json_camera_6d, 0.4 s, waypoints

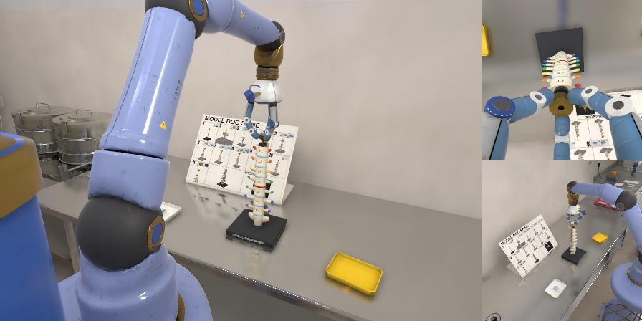R 62 -74 816, -4 94 35, -48 -32 81, 22, tips 0 -18 147, 15 7 146, -19 11 147. Base. Camera 525, 4 -94 -35
{"arm": {"position": [0.062, -0.074, 0.816], "rotation": [-0.875, 0.134, -0.465, -0.482, -0.325, 0.814], "gripper": 0.022, "thumb": [0.000, -0.018, 0.147], "index": [0.015, 0.007, 0.146], "middle": [-0.019, 0.011, 0.147]}, "base": [0.000, 0.000, 0.000]}

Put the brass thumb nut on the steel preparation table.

{"arm": {"position": [0.066, -0.074, 0.816], "rotation": [-0.332, 0.321, -0.887, -0.943, -0.145, 0.300], "gripper": 0.007, "thumb": [0.000, -0.006, 0.141], "index": [0.001, 0.002, 0.139], "middle": [-0.008, 0.000, 0.140]}, "base": [0.000, 0.000, 0.000]}
